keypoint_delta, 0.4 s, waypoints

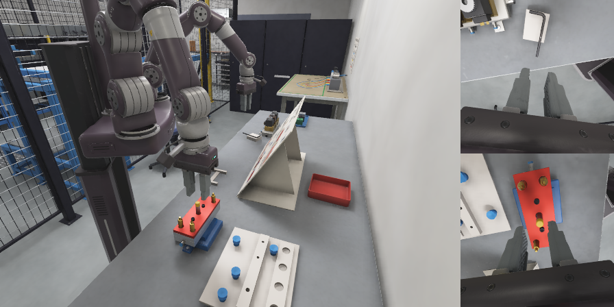R -79 359 476, 0 100 0, -92 0 38, 31. L 79 341 1147, 0 100 0, -68 0 -73, 24. Base. Camera 1353, 0 47 89, 100 0 0

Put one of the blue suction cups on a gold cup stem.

R557515474501501499501501499 L501500500499500500499500500 B500500500
